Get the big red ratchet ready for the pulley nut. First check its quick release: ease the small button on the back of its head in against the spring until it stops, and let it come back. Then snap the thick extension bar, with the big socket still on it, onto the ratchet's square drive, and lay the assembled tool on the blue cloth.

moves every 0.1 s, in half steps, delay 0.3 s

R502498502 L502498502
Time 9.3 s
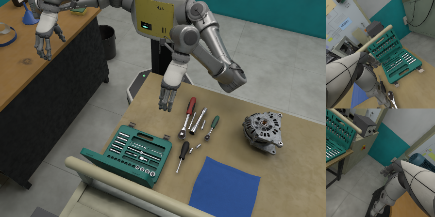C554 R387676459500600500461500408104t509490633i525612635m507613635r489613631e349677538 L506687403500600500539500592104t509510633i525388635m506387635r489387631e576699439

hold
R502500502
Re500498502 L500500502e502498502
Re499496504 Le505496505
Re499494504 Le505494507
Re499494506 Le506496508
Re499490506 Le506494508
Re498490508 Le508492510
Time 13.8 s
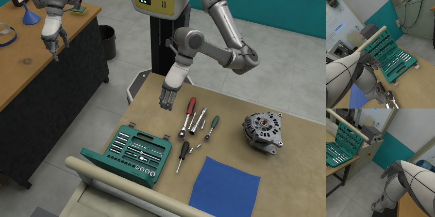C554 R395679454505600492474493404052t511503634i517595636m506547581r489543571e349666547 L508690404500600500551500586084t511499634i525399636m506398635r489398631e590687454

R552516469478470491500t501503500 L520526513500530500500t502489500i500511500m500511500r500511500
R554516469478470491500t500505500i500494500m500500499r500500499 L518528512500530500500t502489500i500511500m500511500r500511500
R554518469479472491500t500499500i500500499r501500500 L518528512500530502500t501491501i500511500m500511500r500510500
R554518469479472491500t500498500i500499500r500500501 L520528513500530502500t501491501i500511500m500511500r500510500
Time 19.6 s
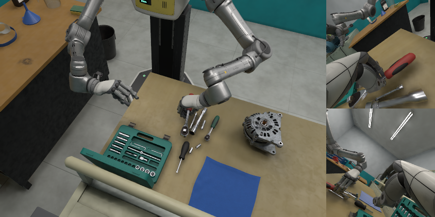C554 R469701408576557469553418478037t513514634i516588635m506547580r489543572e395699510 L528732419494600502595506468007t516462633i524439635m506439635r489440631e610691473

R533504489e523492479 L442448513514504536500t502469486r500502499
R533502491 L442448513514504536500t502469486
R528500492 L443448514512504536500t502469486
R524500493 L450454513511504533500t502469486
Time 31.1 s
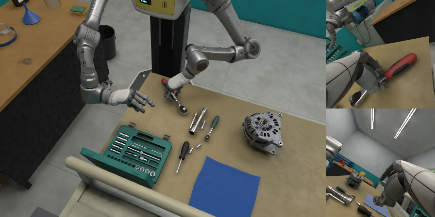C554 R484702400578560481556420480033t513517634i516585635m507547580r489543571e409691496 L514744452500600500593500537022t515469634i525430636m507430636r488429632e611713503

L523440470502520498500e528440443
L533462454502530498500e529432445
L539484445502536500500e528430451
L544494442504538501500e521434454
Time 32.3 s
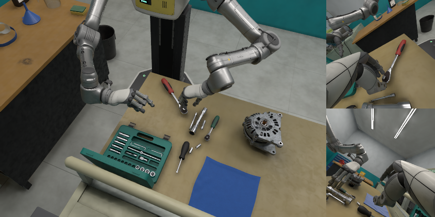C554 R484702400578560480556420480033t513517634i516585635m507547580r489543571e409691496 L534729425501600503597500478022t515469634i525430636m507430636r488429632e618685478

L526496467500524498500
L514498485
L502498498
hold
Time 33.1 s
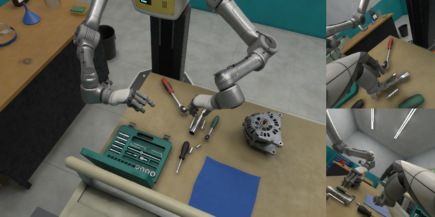C554 R484702400578560480556420480033t513517634i516585635m507547580r489543571e409691497 L543729413502600505587501452022t515469634i525430636m507430636r488429632e611681467

L500556502t501492499i499505499m500503499
L500554502t500501500i500501500m500501500
L499542504498502500500t500498500i500502500m500501500
L500524502t499503501i500498501m500499501
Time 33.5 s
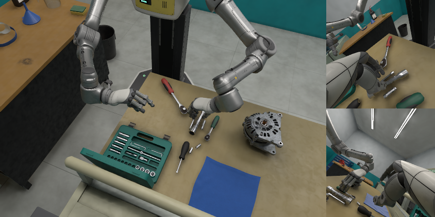C554 R484702400578560481556420480033t513517634i516585635m507547580r489543571e409691497 L543735413502600505587501451019t516467634i525432635m506432635r488431632e610683467

L500510502i500498500m500499500
L499502504
hold
hold
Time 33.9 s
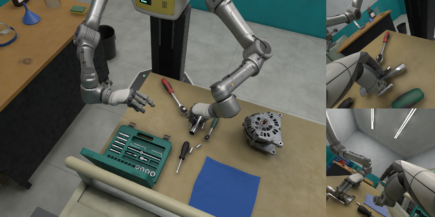C554 R484702400578560481556420480033t513517634i516585635m507547580r489543571e409691496 L543743413502600505587501450017t516466634i525433635m506432635r488431632e608688468

L500500502t500499500i500501500m500501500r500503500
Lt501495500i500504500m500505500r500506500
L500500502r500506500
Lt500501500i500504500m500505500r500506500
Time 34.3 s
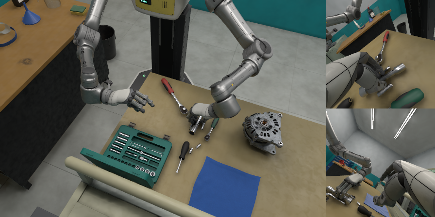C554 R484702400578560481556420480033t513517634i516585635m507547580r489543571e409691497 L543744413502600504587501450018t516466634i525432635m507432635r488431632e608688468

Lt500501500i500505500m500499500r500501499
Lt501494498i500501499m500501499r500502499
Lt502485496i499503498m500502499r500502499
Lt502479493i499507497m500505498
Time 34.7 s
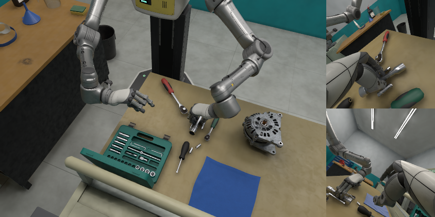C554 R484702400578560481556420480033t513517634i516585635m507547580r489543571e409691496 L543744413502600504587501450014t516466635i525436635m507436635r488437632e608688468

Lt502480493i499508497
Lt502481494i499509497r500504499
Lt502482494m499506498
Lt502482494
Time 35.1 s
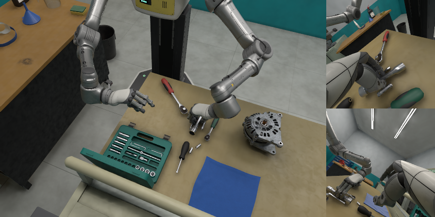C554 R484702400578560481556420480033t513517634i516585635m507547580r489543571e409691496 L543744413502600504587501450011t516463634i525436635m507436635r488437632e608688468

L500494502t502482494
L500472502t502482494
L497446503t502482494
L496428507494502507500t501482494r501504499
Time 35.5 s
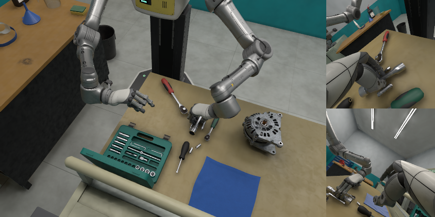C554 R484702400578560481556420480033t513517634i516585635m507547580r489543571e409691496 L543744413502600504587500450010t516463634i525436635m506436635r488437632e608688468

L495424511487506513500t501482494
L494442515481510518500t501482494
L492466517478512524500t501482494
L492482517478512526500t501482494
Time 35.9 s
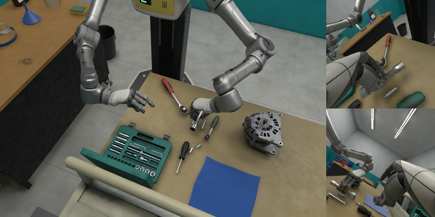C554 R484702400578560481556420480033t513517634i516585635m507547580r489543571e409691497 L543733413499600501586502449010t516463634i525436635m506437635r489438632e610684468

L492482517477512528500t501482494
L492482517477512528500t501482494
L492482517476512525500t501482494
L492484517476512525500t501482494
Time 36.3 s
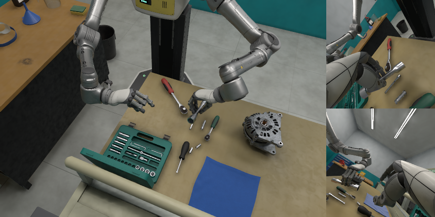C554 R484702400578560481556420480033t513517634i516585635m507547580r489543571e409691497 L540726416482597486581507441010t516463634i525436635m506437635r489439632e617684475

L492484517478512526500t501482494
L492484517478512526500t501482494
R501498504500502502500 L490484516476512525500t501482494
R508506512501508504500 L490486516476512525500t501482494
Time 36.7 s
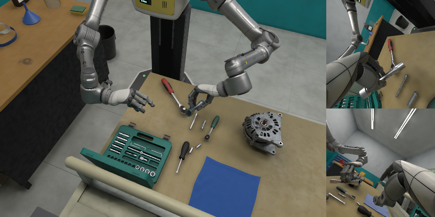C554 R484702400578560481556420480033t513517634i516585635m507547580r489543571e409691496 L538723418461588472573510433010t516463634i525436635m506437635r489439632e621688484

R514514522505514507500 L492486517477514528500t501482494
R522524530506522510500 L493484515475514527500t501482494m500506497
R529528535508528510500 L491484514476512525500t501482494
R530530538508528510500e445498526 L491486514478510524500t501482494
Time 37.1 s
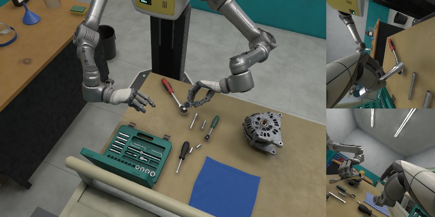C554 R485704401576562478557421477033t513517634i516585635m507547580r489543571e408692498 L536720421443573462565511425010t516463634i525436635m506437635r489439632e621694492

R527528535506526512500e444470510 L491490512481510520500t501482494
R525526533504522509500e465480508 L491490510483510519500t501482494
R526518531503518505500e503530521 L494490509486508517500t501482494
R526514531503516505500e541580538 L494492509486506515500t501482494
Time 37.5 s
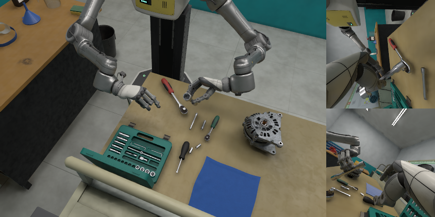C554 R491711408563570468558429459033t513517634i516585635m507547580r489543571e394693505 L533716423426552456555508417010t516463634i525436635m506437635r489439632e619703499

R523516526505518507500e563596547 L494490509487506513500t501482494
R524524528506522510500 L491488510484508517500t501482494i499508497
R529530533506528512500 L491488512479512522500t501482494
R533534536508532512500 L489490512478512526500t501482494
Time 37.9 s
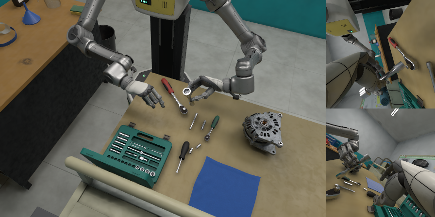C554 R495715413557574463556433451033t513517634i516585635m507547580r489543571e396700510 L532714424420539455550505414010t516463634i525436635m506437635r489439632e616707502

R533534536508532512500 L489492512478512526500t501482494
R528530531508528512500 L490506510481510518500t501482494
R523524524506522512500 L492522506489506512500t501482494
R513514515503512507500 L495522505495502505500t501482494
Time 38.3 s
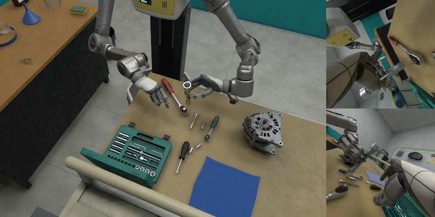C554 R502723420541581457548441435033t513517634i516585635m507547580r489543571e422724526 L529712427410516459542499409010t516463634i525436635m506437635r489439632e610714504

Lt501482494
Lt501483494
Lt501483494
Lt501483494
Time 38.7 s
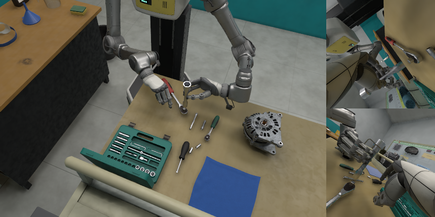C554 R505726423533583456544445429033t513517634i516585635m507547580r489543571e432729531 L528715427409508460539496408010t516463634i525436635m506437635r489439632e607717505

Lt501483494
R500498502500502500500 Lt501483494
Lt501483494
R499498504500500500500 Lt501483494
Lt501483494
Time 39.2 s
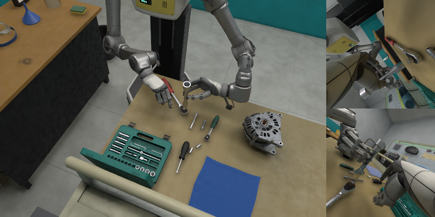C554 R505726423533584456544445429033t513517634i516585635m507547580r489543571e432729532 L528715427409509460540496408010t516463634i525436635m506437635r489439632e607717506

R500498502 Lt501483494
L500502502497500503500t501483494
L502510502495500505500t500483494e495504503
L502514502495500505500t500483494e495506505
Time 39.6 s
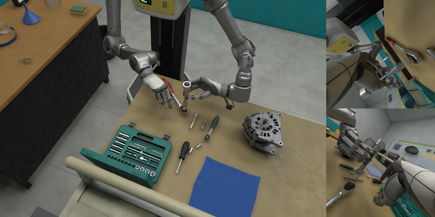C554 R505726423532584456544445429033t513517634i516585635m507547580r489543571e433729532 L528715427409509460540496408010t516463634i525436635m506437635r489439632e607717506

L502514502495500505500t500483494e493508505
L499508504t500483494r499504498
L499500504498500502500t500483494
Lt500483494r500503499
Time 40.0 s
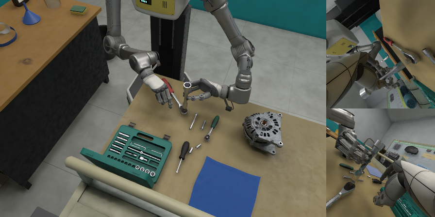C554 R505726423532584456544445429033t513517634i516585635m507547580r489543571e433729532 L528718427408505460540494408010t516463634i525436635m506437635r489439632e605719507

Lt500483494r500502499
Lt500483494
Lt500483494m500506497
Lt500483494
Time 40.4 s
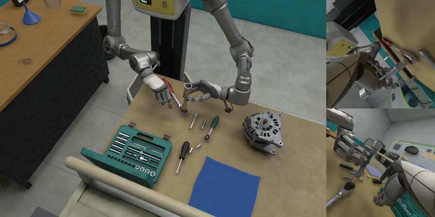C554 R505726423532584456544445429033t513517634i516585635m507547580r489543571e433729532 L529719427408503460540494409010t516463634i525436635m506437635r488439631e605719507

L500498502498500498500t500483494r500502499
L500500502t500483494
L497500503498498498500t500483494
Lt500483494
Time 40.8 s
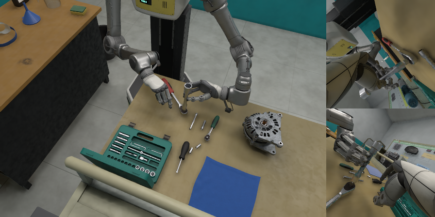C554 R505726423532584456544445429033t513517634i516585635m507547580r489543571e433729532 L529719427408503460540493409010t516463634i525436635m506437635r488439631e605719507

Lt500483494
Lt500483494r500502499
Lt500483494
Lt500483494
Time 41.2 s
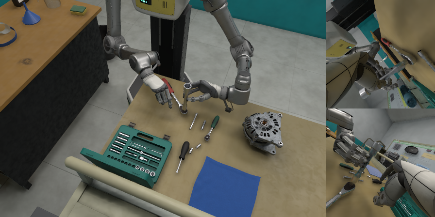C554 R505726423532584456544445429033t513517634i516585635m507547580r489543571e433729532 L528719427409504459541492409010t516463634i525436635m506437635r488439631e605719508

Lt500483494r500501500
L499498504t500483494
L501500504t500483494
L501500504t500483494r500502499
L499500504t500483495
L497500503500494500500t500483495
L497500505500488500500t500483494
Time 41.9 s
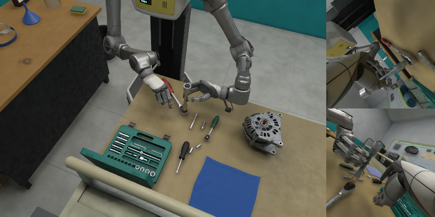C554 R505726423532584456544445429033t513517634i516585635m507547580r489543571e433729532 L529720428409504459541492409010t516463634i525436635m506437635r488438631e605719508

L499500504500496500500t500482494
L502500500500508500500t500482494
L501502496500516500500t500482494i499507498
L500502498500518500500t500482494
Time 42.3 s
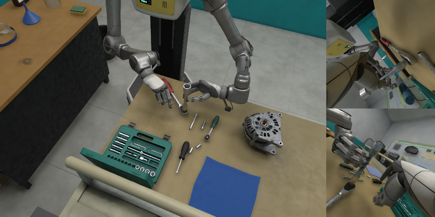C554 R505726423532584456544445429033t513517634i516585635m507547580r489543571e433729532 L528720428411504455545492411010t516463634i525436634m506437635r488439631e605720510

L500502502500508498500t500482494r501501500
L497502505500492498500t499482494
Lt499482494
L499504506500496500500t499482493
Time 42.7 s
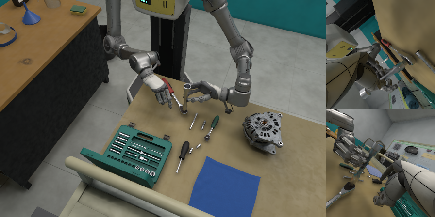C554 R505726423532584456544445429033t513517634i516585635m507547580r489543571e433729532 L529720427407503463536492407010t516463634i525436635m506437635r488439631e605719505

L500506502500498500500t499482493
L500504502t499482493
Lt499483494
Lt499483494
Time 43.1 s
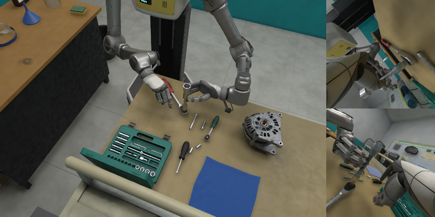C554 R505726424532584456544445429033t513517634i516585635m507547580r489543571e433729532 L528720428408504460540492409010t516463634i525437635m506437635r489439631e605719507

Lt499483494
L500496502t499483494
L500488502t499483494
L497486503t499483494i499508497
L497490503t499483494r500502499
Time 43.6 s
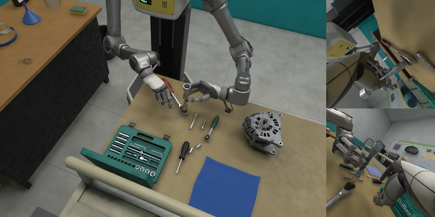C554 R505726423532584456544445429033t513517634i516585635m507547580r489543571e433729532 L529720428409504459540492409009t516463634i525437635m506437634r489439631e605719508

R499496504 L499496504t499483494
L500500502t499483494
L500500502t499483494r499501500
Lt499483494
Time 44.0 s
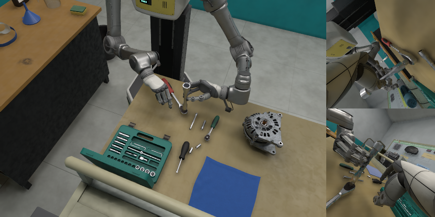C554 R505726423532584456544445429033t513517634i516585635m507547580r489543571e433729532 L528719428409504459540492409009t516462634i525436635m507437634r489439631e605719508

L499498504t499483494r500501500
Lt499483494
Lt499483494
Lt499483494r500502499
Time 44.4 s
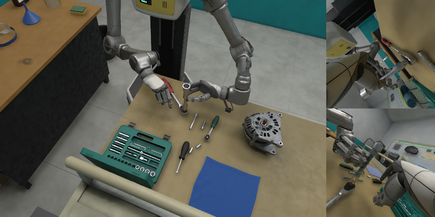C554 R505726423532584456544445429033t513517634i516585635m507547580r489543571e433729532 L529719428409504459540492409009t516462634i525436635m506437634r488439631e605719508

Lt499483494
L500496502499500504500t499483494
L500494502500500508500t499483494r500501500
L500494502500500508500t499483494
L500496502t499483494
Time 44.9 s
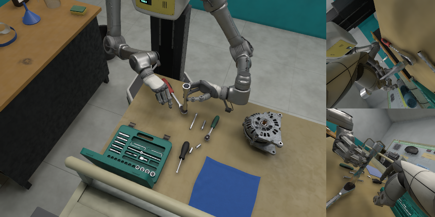C554 R505726423532584456544445429033t513517634i516585635m507547580r489543571e433729532 L529719428409504459540492409009t516462634i525436635m506437634r489439631e605719508

L500500502t499483494r500502499
Lt499484494
L500500502t499484494
Lt498483494r500501500
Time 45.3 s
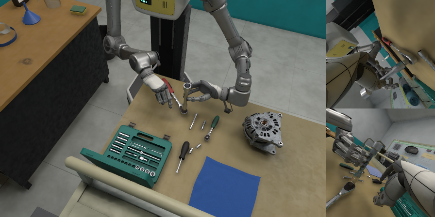C554 R505726423532584456544445429033t513517634i516585635m507547580r489543571e433729532 L529719428409500459540494409009t516462634i525436635m506437634r489439631e604720508

Lt498484494
Lt498484494
Lt498484494r500502499
Lt498484494
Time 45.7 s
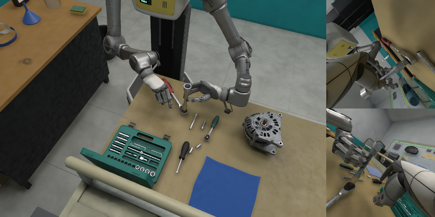C554 R505726423532584456544445429033t513517634i516585635m507547580r489543571e433729532 L529720428409500459540494409009t517462634i525436635m506437634r488439631e604720508

Lt498484494
Lt498484494
L497498503t498484495
Lt498484495r500501500
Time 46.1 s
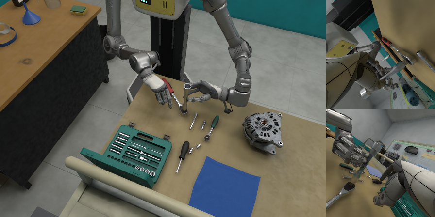C554 R505726423532584456544445429033t513517634i516585635m507547580r489543571e433729532 L529720428409500459541494409009t517462634i525436635m506437634r488439631e604720508

L497500503t498484495
Lt498484494i498508497
L500500502t498484494r500502499
Lt498484494
Lt498484494
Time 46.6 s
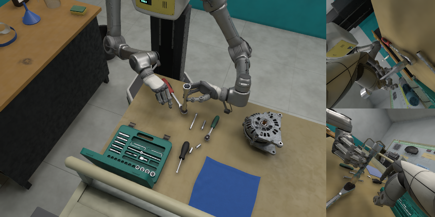C554 R505726423532584456544445429033t513517634i516585635m507547580r489543571e433729532 L528720428409500459541494409009t516462634i525436635m506437634r488439632e603721508

Lt498484494
Lt498484494
Lt498484494
Lt498484494
Lt497484494
L499498504t497484494
L499500504t497484495
L499502504t497484495
